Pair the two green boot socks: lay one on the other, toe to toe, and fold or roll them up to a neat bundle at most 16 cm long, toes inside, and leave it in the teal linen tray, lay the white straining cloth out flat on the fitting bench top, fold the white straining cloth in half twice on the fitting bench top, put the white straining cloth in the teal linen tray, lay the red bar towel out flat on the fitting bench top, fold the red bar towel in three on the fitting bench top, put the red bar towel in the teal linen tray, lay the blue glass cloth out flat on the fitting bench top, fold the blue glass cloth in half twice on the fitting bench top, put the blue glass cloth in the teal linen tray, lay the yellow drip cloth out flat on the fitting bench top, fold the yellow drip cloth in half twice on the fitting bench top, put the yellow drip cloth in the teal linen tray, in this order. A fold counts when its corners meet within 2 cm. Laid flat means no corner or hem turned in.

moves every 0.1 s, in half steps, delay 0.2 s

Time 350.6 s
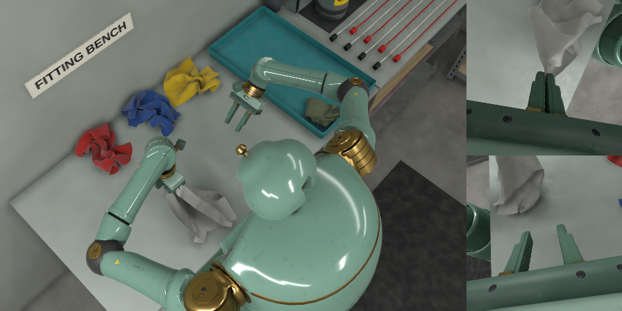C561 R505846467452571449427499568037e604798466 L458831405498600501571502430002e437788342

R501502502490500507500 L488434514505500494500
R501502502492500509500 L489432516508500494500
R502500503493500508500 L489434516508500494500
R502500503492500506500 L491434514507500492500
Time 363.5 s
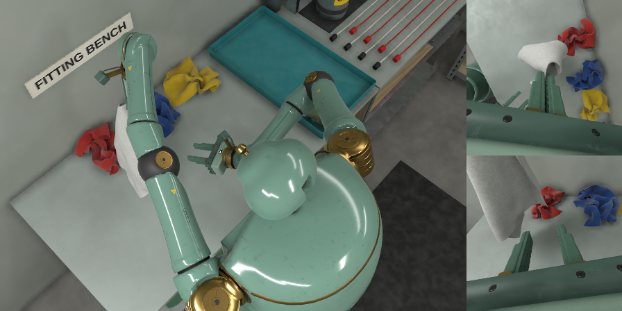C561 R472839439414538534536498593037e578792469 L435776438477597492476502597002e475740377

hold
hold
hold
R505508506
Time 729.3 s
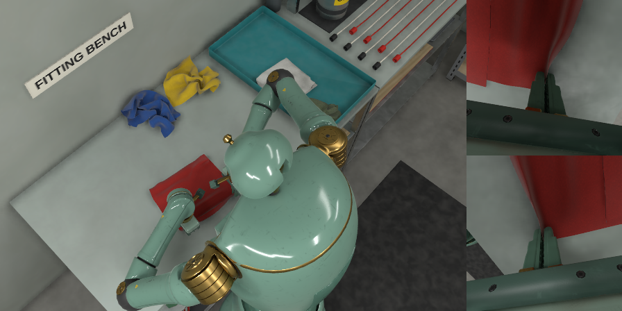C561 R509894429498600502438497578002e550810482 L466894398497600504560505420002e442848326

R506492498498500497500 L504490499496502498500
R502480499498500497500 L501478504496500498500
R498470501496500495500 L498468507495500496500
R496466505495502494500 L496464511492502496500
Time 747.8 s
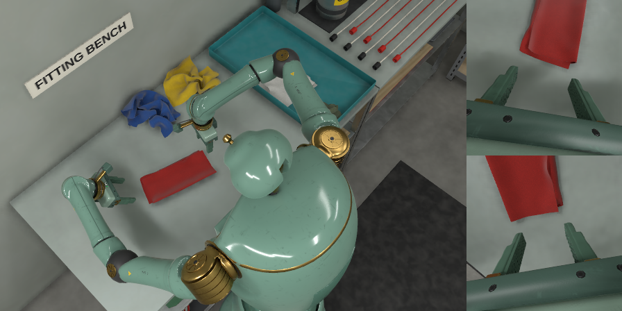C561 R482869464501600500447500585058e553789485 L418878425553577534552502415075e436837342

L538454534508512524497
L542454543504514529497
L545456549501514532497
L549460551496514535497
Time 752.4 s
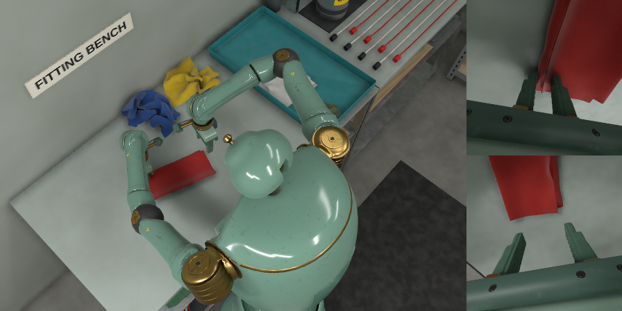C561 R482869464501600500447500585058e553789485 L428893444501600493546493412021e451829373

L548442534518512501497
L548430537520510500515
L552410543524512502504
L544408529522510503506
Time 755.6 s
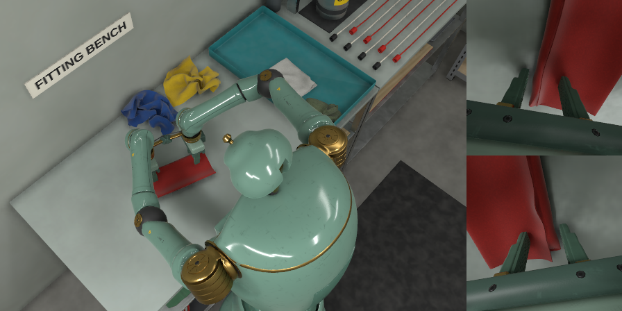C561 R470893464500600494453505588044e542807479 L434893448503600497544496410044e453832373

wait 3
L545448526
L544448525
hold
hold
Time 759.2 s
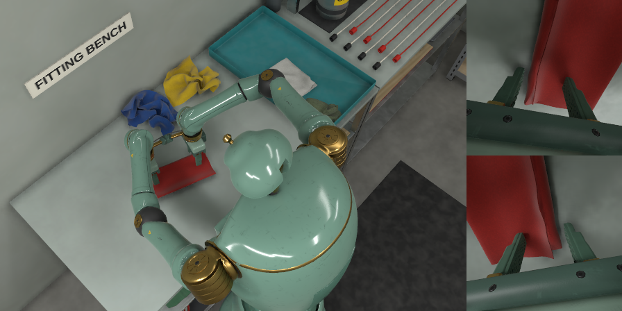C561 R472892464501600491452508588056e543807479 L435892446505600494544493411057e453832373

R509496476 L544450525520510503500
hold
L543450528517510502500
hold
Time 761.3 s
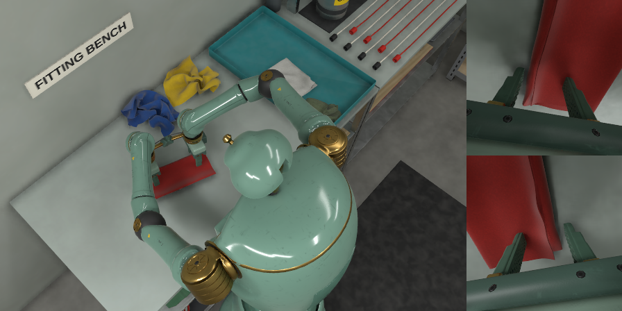C561 R472893464500600495453504588056e543807479 L435893445503600498545497411057e452834371

R509502476497494500497 L539458526516510501497
L540458523
R509502476498494501497 L540460520516510501497
R511502474 L539460518514510502497
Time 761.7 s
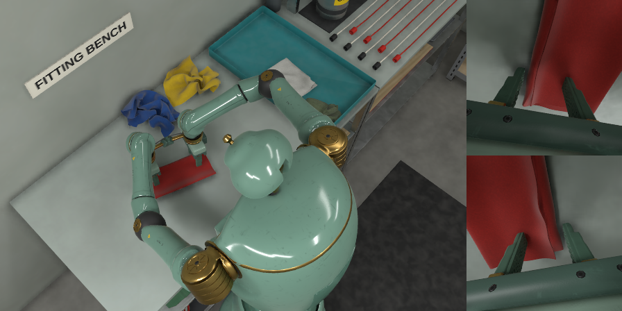C561 R472893464500600494453505588053e543807479 L435893446503600498545497411054e452834370

R511502474500494500497 L539460518514510502497
R511504474 L539462518516510501497
R511504474500494500497 L538462517516508501497
L538462517514508502497
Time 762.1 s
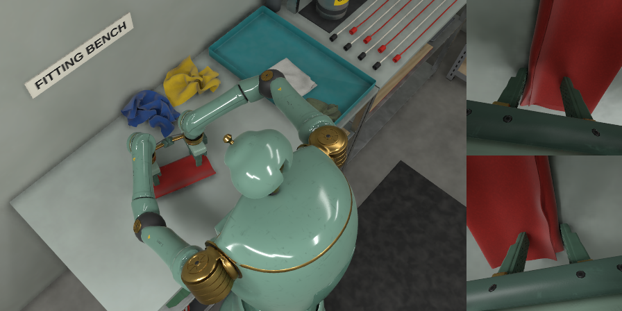C561 R472893463500600495453504588047e543807479 L435893445503600498544497410048e452835370

R510502477497496500497 L538462517514508502497
R510502477 L536464515516508501497
R510502477498494501497 L535464516513510500497
R510502477 L534466515513510500497
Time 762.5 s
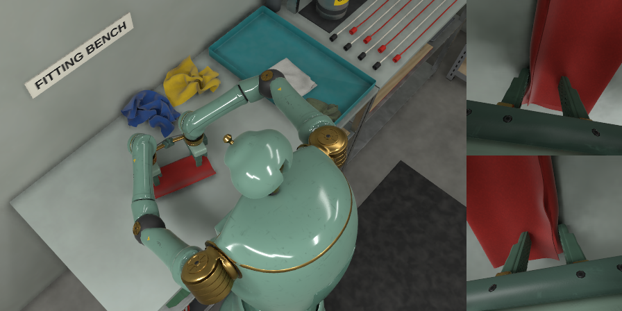C561 R473893462500600494453505588041e543807479 L436893444503600498545497411042e452835369

R510504477500496500497 L534466515513508500497
L534466515513508500497
R510504477500496500497 L535466514514508502497
L535466514514508502497
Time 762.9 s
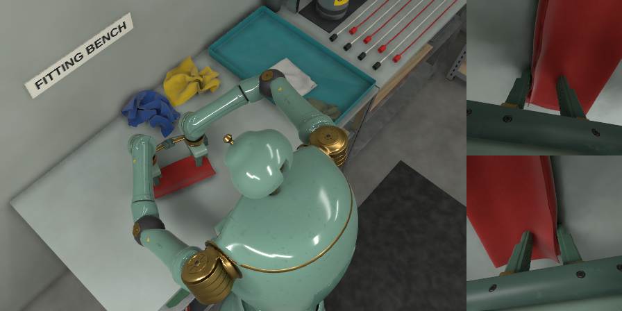C561 R473893461500600495453505588035e543807480 L436893443503600498544497410037e451836368

R510502480498494501497 L532468513513508500497
R512502479 L532468513513508500497
R510504480500496500497 L532468513511508502497
R510504480 L531468512511508502497
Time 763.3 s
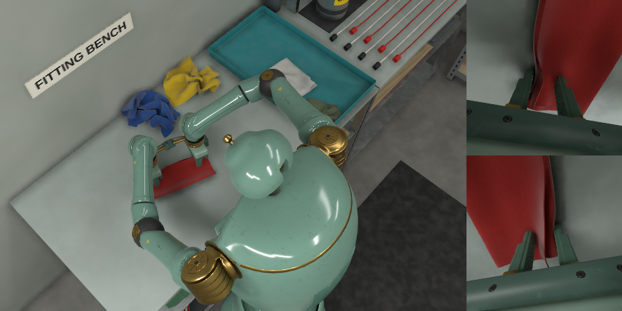C561 R473893460500600494452505588029e544807480 L437893442503600499545497410031e451837367

R510504480500496500497 L531470512511508502497
L531470512513508500497
R511502482498496501497 L530470510510508500497
L530470510510508500497
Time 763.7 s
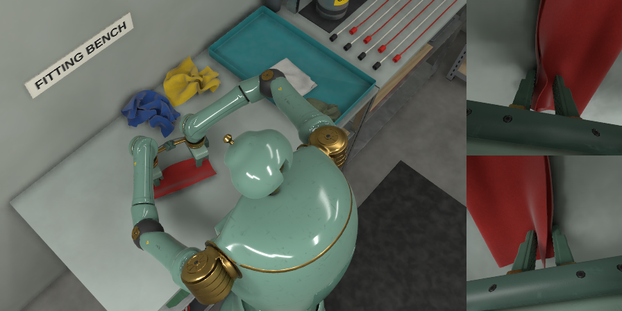C561 R474893460500600495452504588023e544807480 L437893442502600498545498411025e451838366

R510504483500496500497 L530472513511510502497
R510504480 L528472511511508502497
R510504480499496498497 L530472510511508502497
R510504483 L530472510510508500497
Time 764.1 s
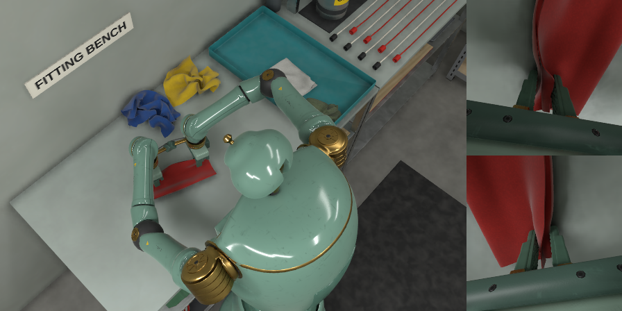C561 R474893459499600495452504588017e544807480 L437893441503600498544497410020e450838365

R510504483500498500497 L529472508510508500497
R511504482 L529474508511508502497
L527474510511508502497
L527474512510508500497
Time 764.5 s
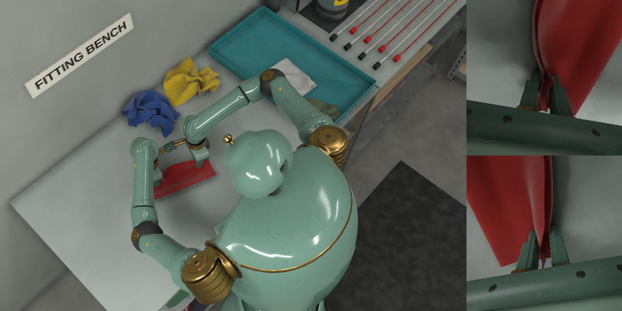C561 R475893458500600495453504588016e544807480 L438893440503600498544497410014e450839364

R509504486
L527474512510506500497
hold
L527474512510508500497
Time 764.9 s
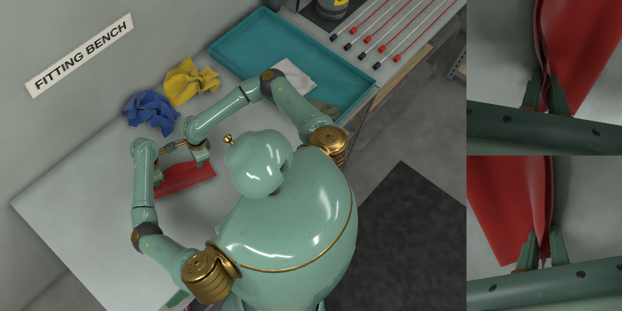C561 R475893458500600495453504588016e544807480 L438893440503600498544497410009e450839364

hold
L524474512
hold
L524474512511508502497
hold
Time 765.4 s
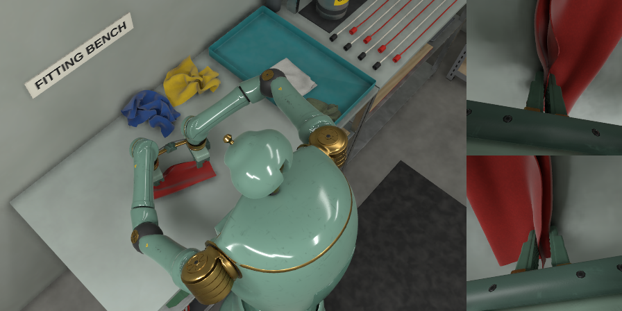C561 R475893458500600495453504588016e544807480 L438893440503600498545497411005e450839364

hold
hold
R510498487 L526468511508508501500
R510492487 L524464509508508501507
R510482487 L525456506
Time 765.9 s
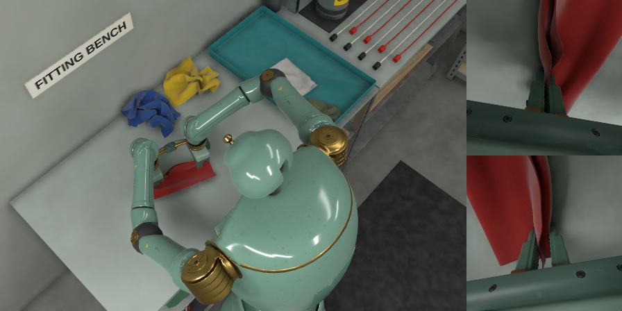C561 R475893458500600495453504588016e544807480 L438893440503600499545498410003e450839363

R509474486 L525448506508506501500
R510470483 L525442506
R510472483 L525440506
R510472483499496498500 L524442505508506501500
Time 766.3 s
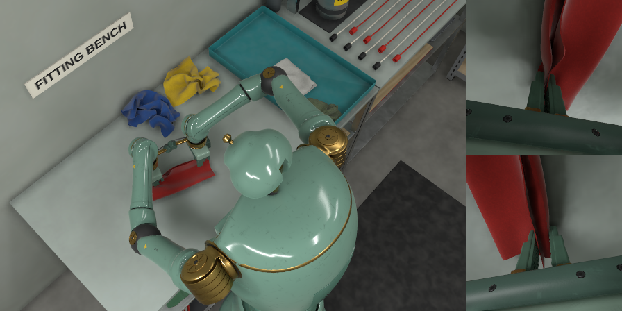C561 R475890458499600495453504588016e545805481 L438890438503600498545497411003e449839363

R511474482 L524446505
R511478484 L525452506
R509482486 L524460505507506502500
L524468505
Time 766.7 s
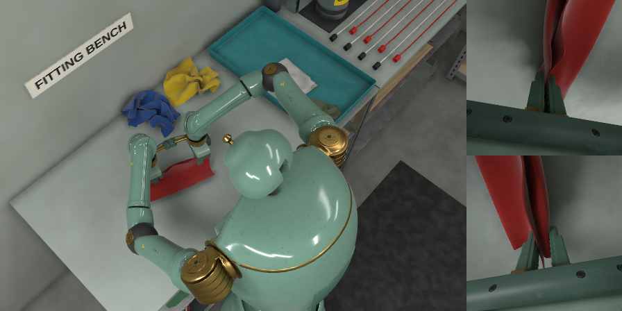C561 R476884456500600494453505588016e545801481 L438884438503600498545497411003e447837362

R506498488
hold
hold
hold
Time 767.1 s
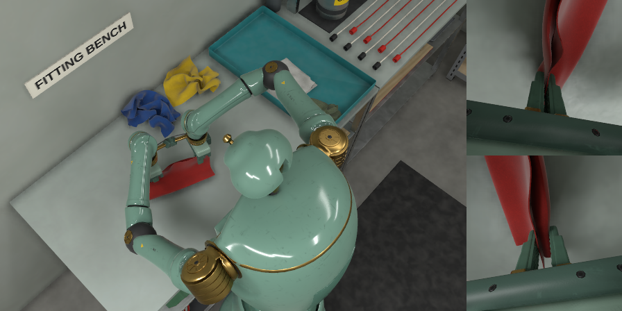C561 R476882456500600494452505588016e545800482 L439881438503600498545497411003e446836362

hold
L519478506
L518480507
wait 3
R508492491 L522468506
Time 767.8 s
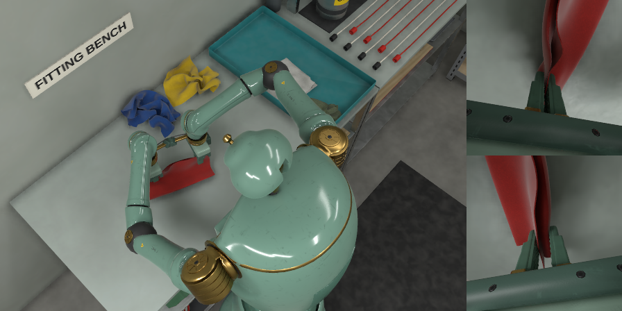C561 R476882455500600494452505588016e545800482 L439882438503600498545497411003e446836363

R512482489 L524460505
R514474489 L528448504507502502500
R517468490500498500500 L530442503
R517460490 L531438502
R516456491 L532436499506504501500
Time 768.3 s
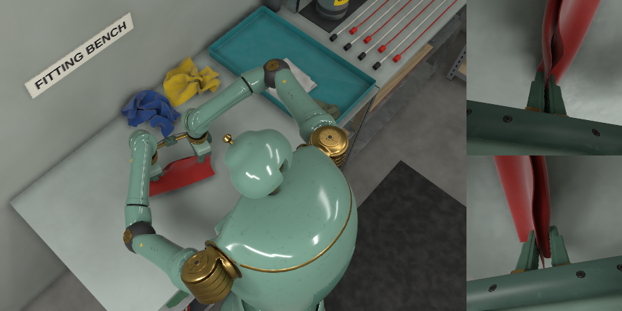C561 R477878455500600494452505588016e547798482 L439878438503600498545497411003e445834363

R513454490 L530434497506502501500
R510456490500496500500 L528436497506500501500
R507456492503490500500 L526438495507496502500
R506458495503484500500 L524438492507492502500
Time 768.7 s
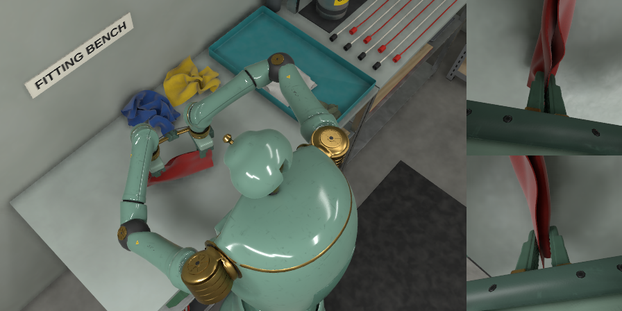C561 R479869455500600494453505588016e549792484 L442869437503600498545496411003e442829363

R503456498503482500500 L523440488508488504500
R503456500503482500500 L525444486507488502500
R503458500503482500500 L523448488507488502500
R503460500501482502500 L522450489507488502500
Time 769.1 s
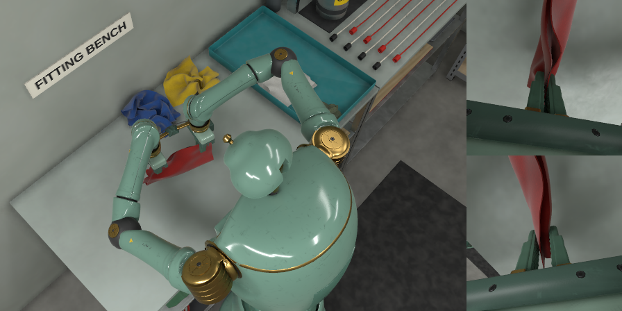C561 R479860456499600496445503584016e550787484 L444860434502600499553498416003e436822361

R500464500501482502500 L522452489507488502500
R498466501501482502500 L520452490504488502500
R498470501501482502500 L518458494504488502500
R500472503503484500500 L515464496504490502500
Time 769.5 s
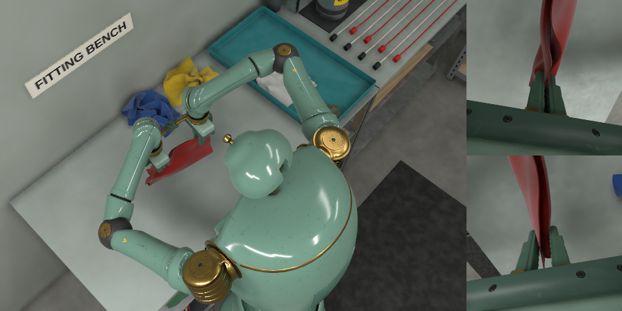C561 R478851457498600497435501576016e552782484 L446851432501600502563500423003e432815359

R500478497503488500500 L513472498504492502500
R501484494500492500500 L513478498503496500500
R502494493500494500500 L512486499501498502500
hold
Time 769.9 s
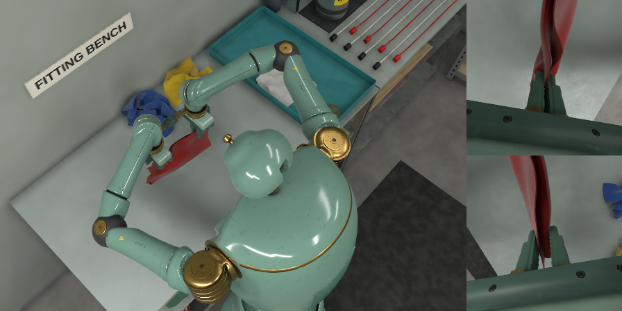C561 R477845459498600498428500569016e552780483 L448845430500600503570502429003e430809358

L510494500
R506500491
hold
hold
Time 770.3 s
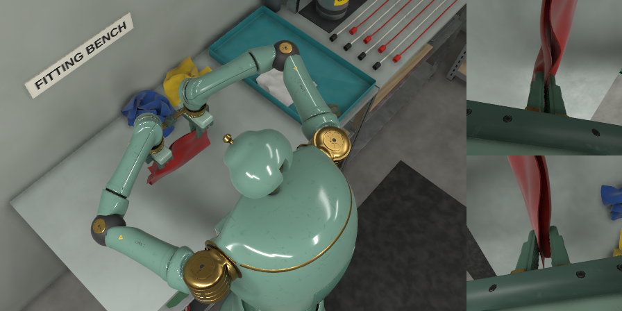C561 R476844459498600498427500568016e551779483 L448844430500600502572501430003e430807358

R507500492
hold
B500497500
B500492500
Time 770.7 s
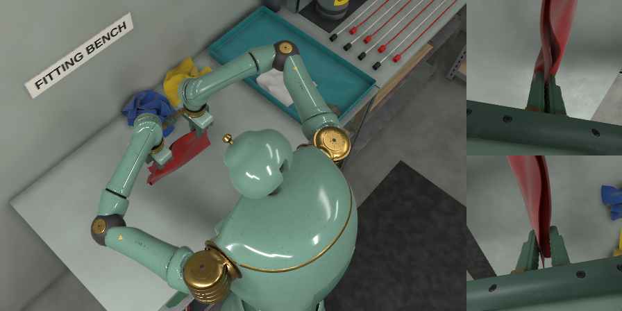C561 R476844459498600498427500568016e551779483 L448844430500600502572501430003e430807358

B500485500
B500479500
B499473500
B499468500
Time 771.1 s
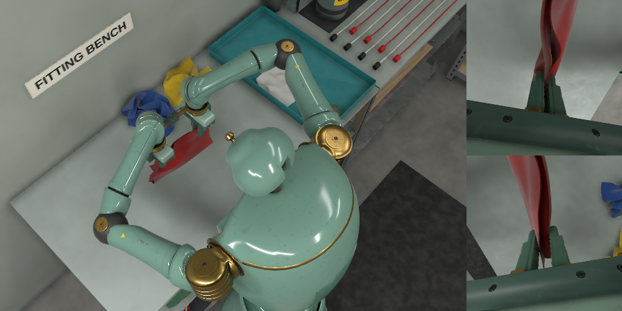C561 R479844461498600498427500568016e554779486 L450844432500600502572501430003e432807361

B499462500
B499457500
B499453500
B499448500
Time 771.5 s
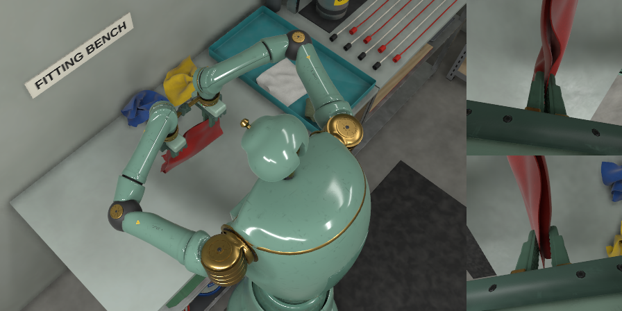C561 R488844471498600498427500568016e563779495 L459844442500600502572501430003e441807371

B499444501
B498439504
R498502491 B497434515
B497431514
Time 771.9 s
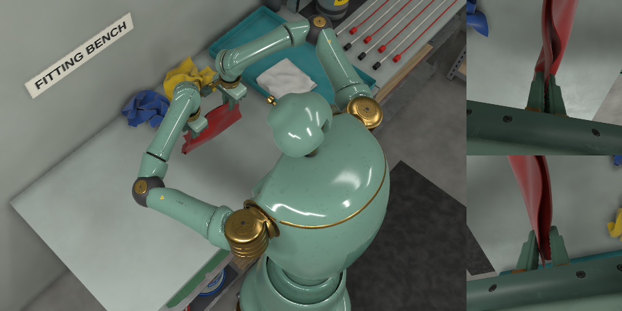C561 R505844489497600498428499570016e580779511 L476843461500600502569502428003e455807390

B497424514
L507496502 B498419514
B498420514
B498423514
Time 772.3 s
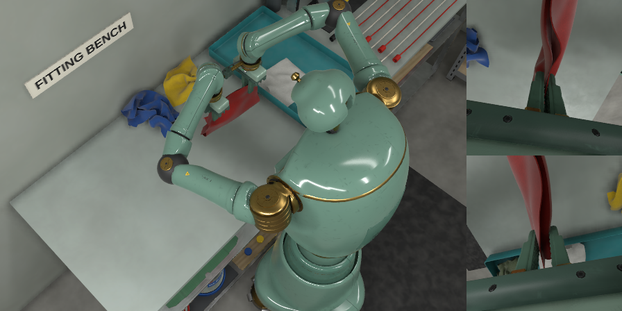C561 R522843507498600499428499570016e597779530 L492843478500600502570502429003e473808407

B498426514
B498430514
L508496501503502500500 B497434512
B497439508
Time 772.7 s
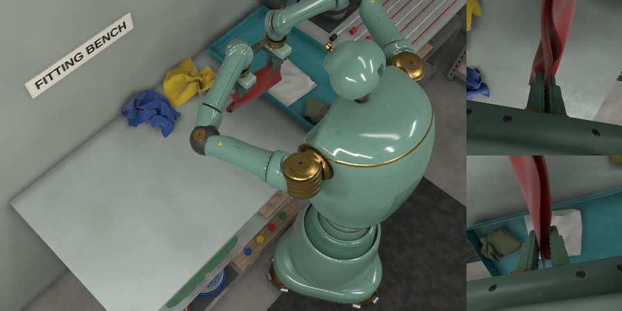C561 R543844530498600498428499569016e618779553 L514843502500600502570502429003e494808430

B497445507
B497449506
B496452507
B496455506
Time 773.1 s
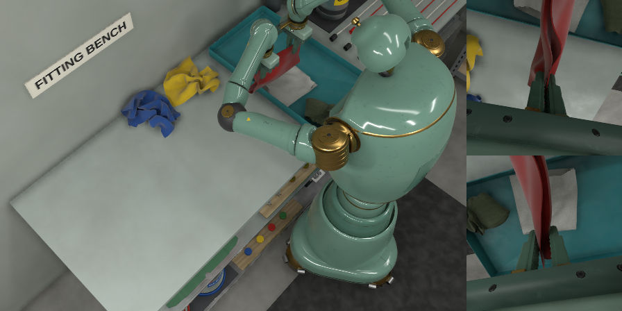C561 R562844551498600498427500569016e636779574 L533844522500600502571501429003e513808450

B497458506
B497462505
B497467505
B497473505
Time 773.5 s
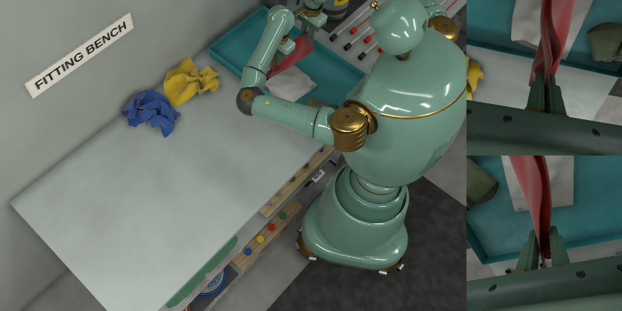C561 R575844565498600498427500568016e650779588 L546844536500600502571501430003e527808464

B497479505
B497485506
B497491506
hold
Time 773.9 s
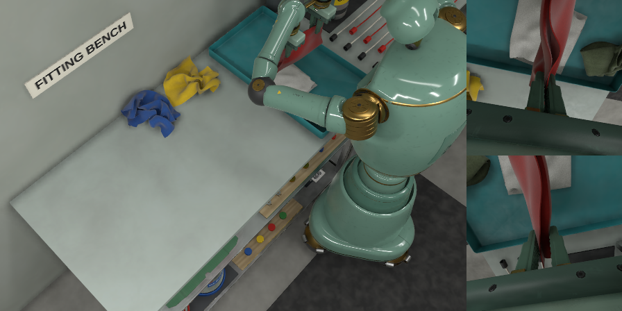C561 R584844574498600498427500568016e658779597 L555844545500600502571501430003e536808473

hold
hold
hold
L507494500
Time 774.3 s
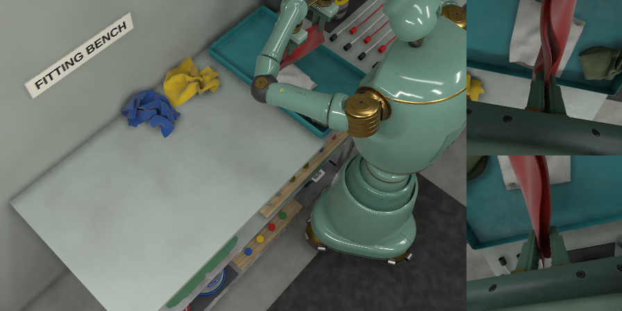C561 R585844576498600498427500568016e660779599 L556844547500600502571501430003e537808474

hold
hold
hold
hold
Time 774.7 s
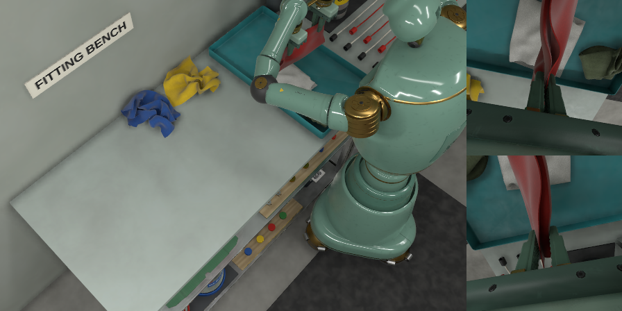C561 R585844575498600498427500568016e660779598 L556844547500600502571501430003e537808474

hold
B500500500
hold
hold
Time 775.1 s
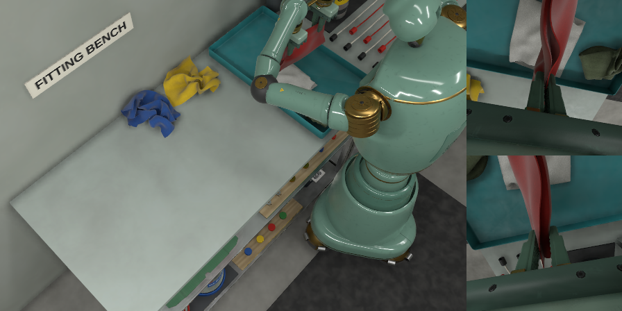C561 R585844576498600498427500568016e660779599 L556844547500600502571501430003e537808475

hold
hold
hold
hold
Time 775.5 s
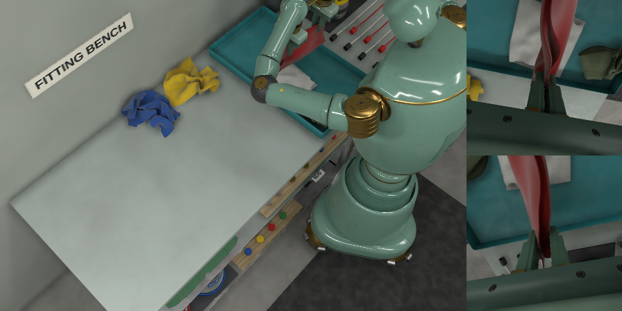C561 R585844576498600498427500569016e660779599 L556844547500600502571501429003e537808475

hold
hold
hold
hold
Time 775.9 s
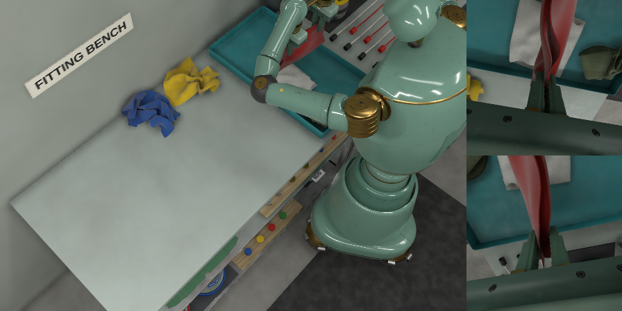C561 R585844576498600498427500569016e660779599 L556844547500600502571501429003e537808475

R500504493 L503498500504502502500
R494508499502498503500 L498504507505502504500
R489514506505498504500 L491512514506502505500
R484520509505496504500 L487514520506502505500
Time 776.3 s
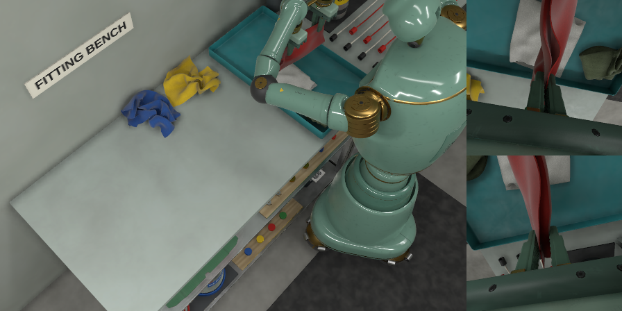C561 R585844576498600498427500569016e660780599 L556844547500600503571502429003e537808475

R481524512506496505500 L484516522508502507500
R480526513506498505500 L481514524510502507500
R478526514506498505500 L481516524510502507500
R478524514506496508500 L480516523509502508500
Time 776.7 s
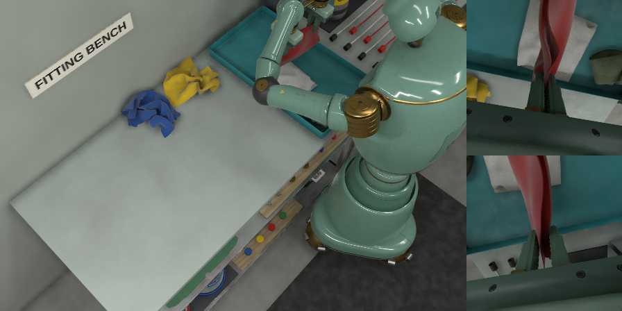C561 R581848580495600501427495568016e658783599 L552848551497600505570506429003e539813476

R478522511506494508500 L484514522509502508500
R483520508506496505500 L490510523510502507500
R487516500505496504500 L494504519509502506500
R491512492 L501498512508502504500
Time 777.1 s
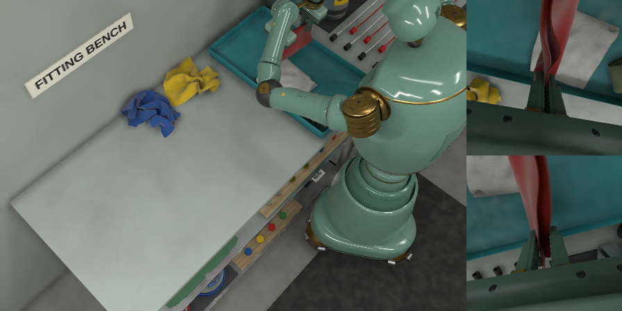C561 R575854586490599505427489568016e656787598 L546853557493599509570512429003e542818478

R498506484501494502500 L508492504
R503500480
hold
hold
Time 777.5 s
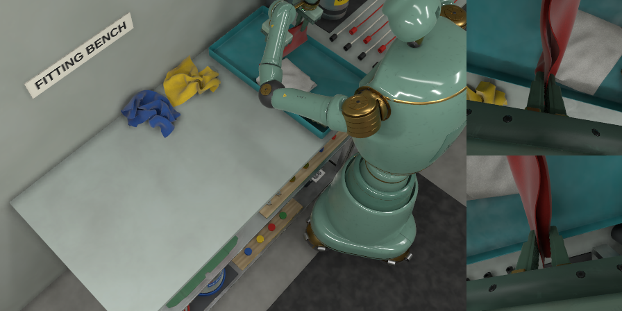C561 R572857589489599508428486568016e654790598 L543856560490599512570515430003e544821479

hold
hold
R506498475500494500500 L516484498
R505498474
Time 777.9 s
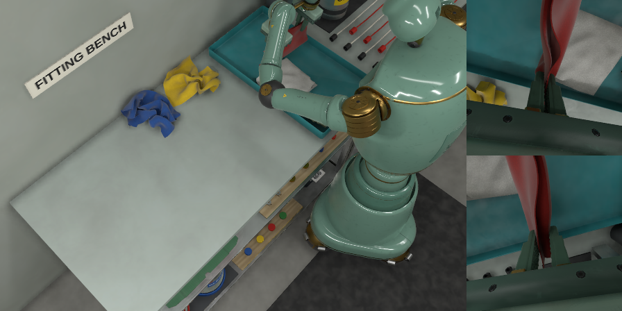C561 R572856589488599508428486568016e654790598 L543856560490599512570515430003e544821479

L516484498
hold
hold
hold
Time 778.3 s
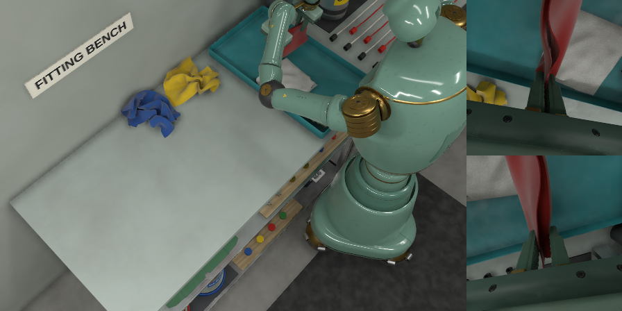C561 R571856589488599508428486568016e654789598 L543856560490599512570515430003e544821479

L516484498
hold
R506498478e463528488 L515484496e514506529
R506498478500494500500e463532490 Le510510533
R506498481e464536492 L512486499504504502500e506512535
R505496484500496500500e464536495 Le506512535
Re464538495 Le505516536
